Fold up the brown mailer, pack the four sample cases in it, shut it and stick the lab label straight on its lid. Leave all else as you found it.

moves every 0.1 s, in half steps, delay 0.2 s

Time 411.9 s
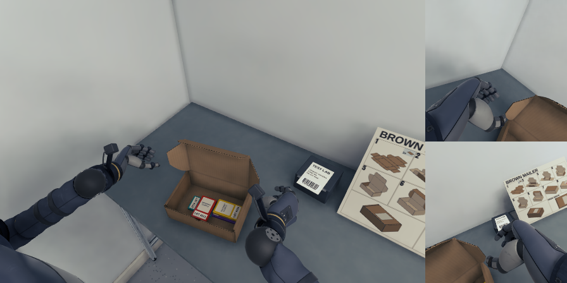C544 R526654358473557577595501532024t515520625i515574626m506543574r490540566l478539560e555631243 L440653395574557535543500410044t515485625i520420627m504432622r488429620l472425609e345655326

Lm501506473r501513464l503521458
Lt500507499m500501489r501503482l501506471
Lm500500497l500500491
Lr500500498l501500498
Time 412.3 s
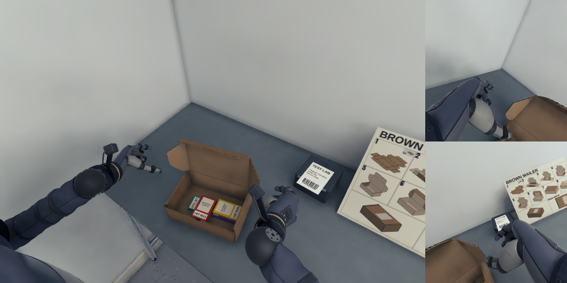C544 R526654358473557577595500532024t515520625i515574626m506543574r490540566l478539560e555631243 L440653395574557535543500410070t515511623i516395623m506456577r490460572l479462567e345655326

Lr500499496l500499497
Lr500500498l501500498
Lr500500498l500500498
Lr500500499
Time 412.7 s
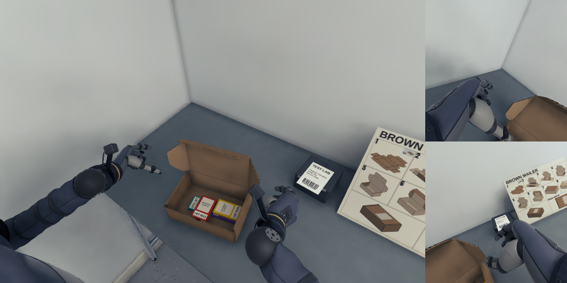C544 R526654358473557577595500532024t515520625i515574626m506543574r490540566l478539560e555631243 L440653395574557535543500410072t515513623i515395623m506456575r490460567l479461560e345655326

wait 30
R486502523500502500500 L525502509t500489501i499514502
R474504545500504500500e480532559 L547504517500498500500t500483501i499519502
R473504555500504500500 L554506523t500485501i500517501
R480504553 L550504524t500487500i500513500
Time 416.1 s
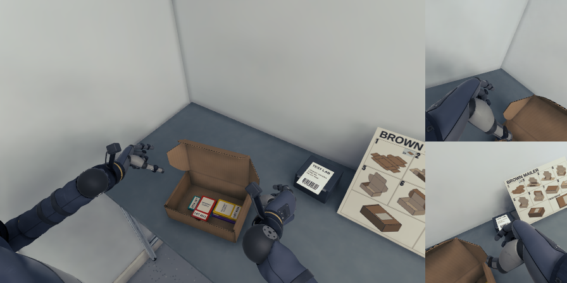C544 R523654362474557578595500531024t515520625i515574626m506543574r490540566l478539560e553635249 L444654396574557535543500410056t515502624i515407625m506456575r490460567l479461559e351658328

R482502545 L544500520t500487500i500513500
R483498539 L539498517t500487500i500507500
R491498525 L525500509t500490500i500505500
R497500510 Lt500498500i500505500m500500499r500500499e506498508
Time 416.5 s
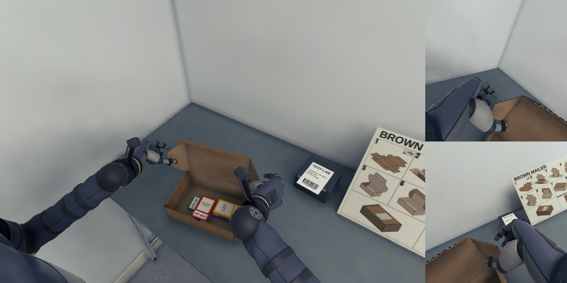C544 R519654372475557578595500530024t515520625i515574626m506543574r490540566l478539560e549639259 L454654401574557536543500410031t515486624i515423625m506456575r490460567l479461559e362661332

L500500500t501487498i502518497m500500497r500500497l500499498
Lt502473493i504531491m500500497l501500497
Lt503469490i504529489m500500497r500500497l501500497
Lt499510502i498484503m500500502r500500502l500500502
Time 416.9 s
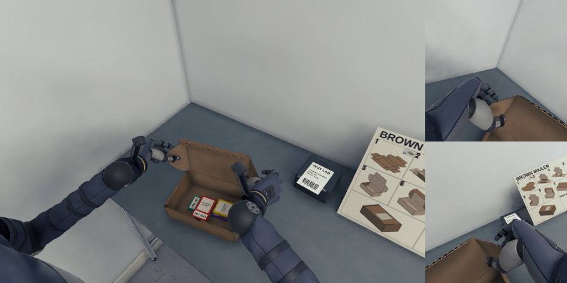C544 R519654374475557578595500530024t515520625i515574626m506543574r490540566l478539560e548640261 L455654401574557536543500410006t516470622i517442622m506456572r490460564l479461558e363661333

Lt498521504i497473506m500500502r500500502l500500502
L498500499t499523504i498472505m500500502
L498502499t500508501i500492501m500500502r500499501l500500501
Lt500500501i500502500
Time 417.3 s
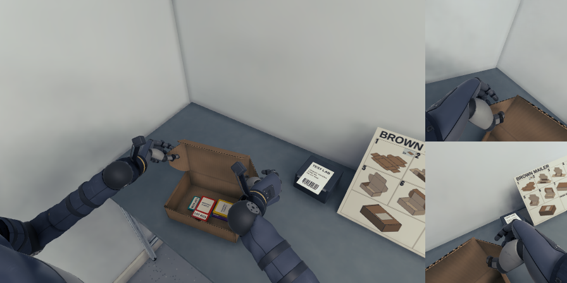C544 R519654374475557578595500530024t515520625i515574626m506543574r490540566l478539560e548640261 L455654401574557536543500410026t515481624i515423625m506456573r490460566l479461559e363660333

Lt500497500i500505500
hold
Rt500506500i500494500 Lt500494500i500505500
Lt500496500i500505500
Rt500506500i500494500 Lt500496500i500505500
